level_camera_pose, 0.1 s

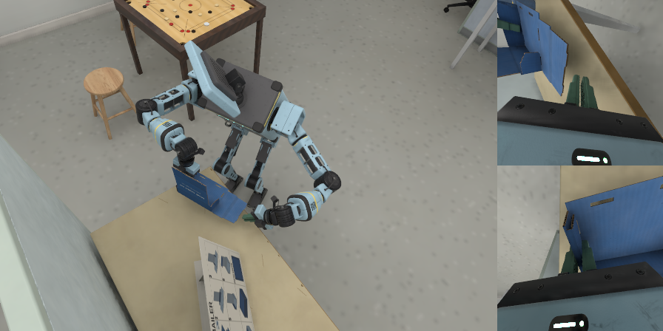R -231 1323 788, -9 98 -15, 86 0 -52, 9. L 44 1360 619, -73 64 24, 55 76 -33, 5. Base. Camera 2251, 3 83 55, 100 -4 0
R442831447491598485586500448009 L511840405427564524555576467005 B500500500

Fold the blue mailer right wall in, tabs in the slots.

R442831447491598485586500448000 L511841405427564524556576467007
